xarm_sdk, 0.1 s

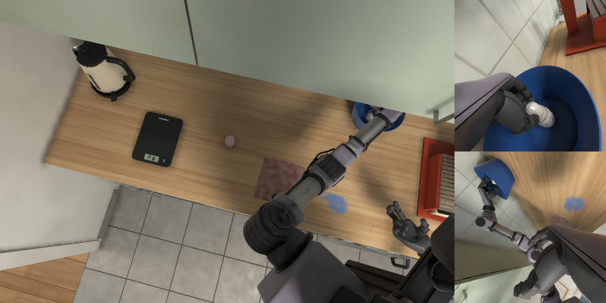R 396 -87 1159, 6 70 71, 6 71 -70, 80, tips 15 -1 124, 25 94 125, 5 94 125, -11 40 66, -27 38 59. L 734 171 983, 1 0 -100, -94 34 -1, 19, tips 16 -31 124, 22 -66 125, 5 -62 125, -12 -43 56, -28 -40 51. Base. Camera -22 304 2094, 18 17 -97, 69 -72 0
right.set_servo_cartesian([395.7, -86.7, 1158.7, -44.8, 0.0, -5.2])
right.set_gripper_position(709)
right.move_thumb(14.7, -0.7, 124.0)
right.move_index(24.8, 94.3, 125.1)
right.move_middle(5.0, 94.3, 124.9)
right.move_ring(-11.3, 40.4, 66.0)
right.move_little(-27.1, 37.8, 59.3)
left.set_servo_cartesian([734.2, 171.3, 982.8, -179.7, 0.0, -109.9])
left.set_gripper_position(164)
left.move_thumb(15.6, -30.5, 123.6)
left.move_index(22.1, -65.7, 124.8)
left.move_middle(5.0, -62.4, 124.7)
left.move_ring(-11.8, -43.3, 55.6)
left.move_little(-27.7, -39.8, 50.7)
base.move(0.0, 0.0, 0.0)

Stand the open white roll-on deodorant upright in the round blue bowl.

right.set_servo_cartesian([395.3, -87.0, 1158.8, -44.8, 0.1, -5.2])
right.move_thumb(14.9, -0.7, 124.0)
right.move_index(24.9, 94.5, 125.1)
right.move_ring(-11.4, 40.4, 66.1)
right.move_little(-27.1, 37.8, 59.4)
left.set_servo_cartesian([731.9, 170.8, 978.0, -180.0, -0.1, -109.9])
left.set_gripper_position(36)
left.move_thumb(19.1, -55.3, 114.0)
left.move_index(20.7, -50.9, 119.6)
left.move_middle(5.0, -49.3, 118.3)
left.move_ring(-11.6, -43.4, 55.6)
left.move_little(-27.4, -39.5, 51.3)
